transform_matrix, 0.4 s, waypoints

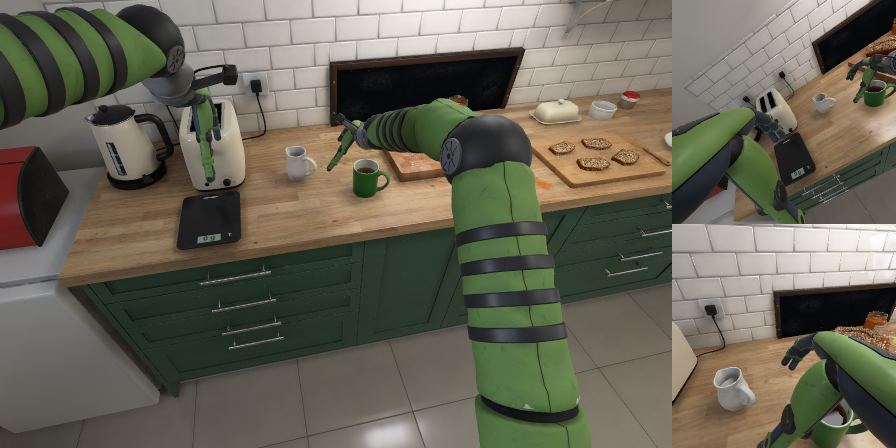R 907 -202 153, 37 44 -82, 86 -48 13, 106, tips 15 -20 143, 23 101 144, 6 101 144. L 650 90 354, 0 0 -100, -100 0 0, 118, tips 15 27 141, 23 -110 144, 6 -110 144. Camera 54 -17 722, 70 -15 -70, -21 -98 0
right matrix: 0.339 0.864 0.372 0.907 0.758 -0.485 0.436 -0.202 0.557 0.134 -0.820 0.153; gripper: 0.106; thumb: 0.015 -0.020 0.143; index: 0.023 0.101 0.144; middle: 0.006 0.101 0.144
left matrix: 0.000 -1.000 -0.002 0.650 -1.000 0.000 0.001 0.090 -0.001 0.002 -1.000 0.354; gripper: 0.118; thumb: 0.015 0.027 0.141; index: 0.023 -0.110 0.144; middle: 0.006 -0.110 0.144

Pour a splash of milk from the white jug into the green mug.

right matrix: 0.381 0.726 0.573 0.963 0.569 -0.672 0.473 -0.143 0.729 0.146 -0.669 0.117
left matrix: 0.000 -1.000 -0.001 0.651 -1.000 0.000 0.000 0.091 0.000 0.001 -1.000 0.354
